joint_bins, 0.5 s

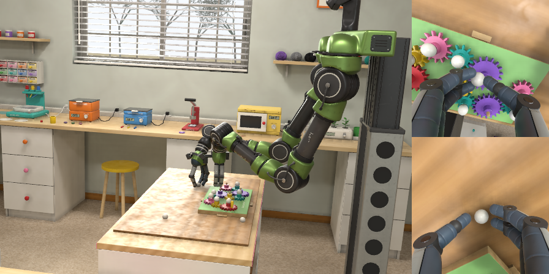R joints 10 20 83 37 -87 113, 615 -247 787, 0 1 -100, -50 -87 -1, 28, tips 0 -23 146, 12 22 146, -12 22 147. L joints -29 16 100 28 -86 138, 502 -75 851, 0 0 -100, 23 -97 0, 10, tips 0 12 144, 12 -15 146, -12 -15 146. Torso joints 573. Base. Camera 255 1837 1434, 16 -97 -20, -98 -17 4

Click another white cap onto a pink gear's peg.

128 128 128 128 128 128 56 128 128 128 128 128 128 128 128 128 124 126 127 125 134 133 0 128 127 128 128 129 127 128 130 127 128 128 128 128
